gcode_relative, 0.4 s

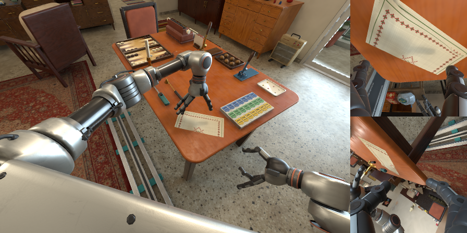R 397 -203 64, 40 71 -57, -82 0 -57, 59, tips 0 -40 145, 23 102 129, 0 37 146, -23 102 129. L 596 28 91, -30 -10 -95, 44 -90 -4, 126, tips 0 76 145, 23 -102 129, 0 -74 147, -23 -103 129. Base. Head 14 52. Camera 123 19 620, 60 15 -78, 25 -97 0

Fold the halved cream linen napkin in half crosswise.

T1 G91 G1 X-22.5 Y27.8 Z-27.1 A0.2 B-12.0 C0.6 S59.5
T2 G91 G1 X-4.4 Y-14.8 Z-19.8 A1.5 B-7.7 C-11.5 S126.1
